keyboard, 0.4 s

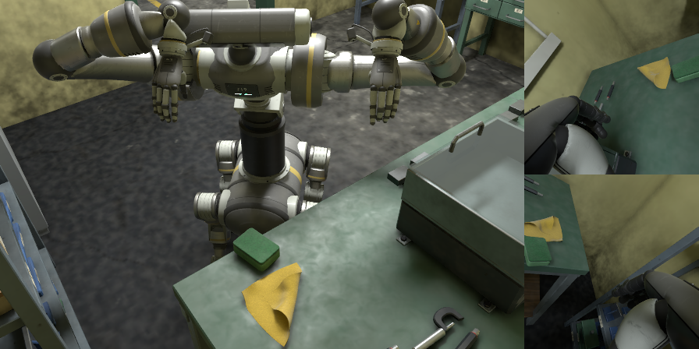R -221 574 910, 0 100 0, -17 0 -99, 81, tips 13 -10 103, 18 89 104, 3 90 105, -11 90 102, -24 88 86. L 225 565 857, 0 100 0, 17 0 99, 78, tips 13 10 103, 16 -89 104, 3 -73 103, -11 -78 103, -23 -83 88. Camera 1697, -3 66 75, 100 4 0

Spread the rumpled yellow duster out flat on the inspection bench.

L> x18 middle 2 16 -28 ring 2 21 -40 little 4 35 -40
